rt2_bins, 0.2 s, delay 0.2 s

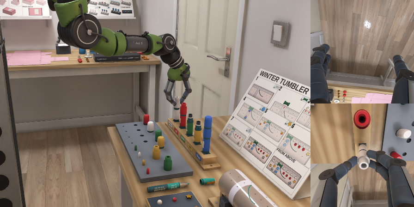R 550 -72 105, -1 0 -100, -100 1 1, 16, tips 0 -16 145, 12 17 147, -12 16 147. L 253 741 238, 0 0 -100, -100 0 0, 126, tips 0 75 145, 12 -74 147, -12 -74 147. Base. Camera 22 -1178 519, 34 88 -33, 93 -36 2

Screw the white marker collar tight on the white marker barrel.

0 128 128 128 128 128 98 254 128 127 129 128 128 128 128 129 128 128 128 128 128 128 128 0 128 128 128 128 128 128 128 128 128 128 128 128
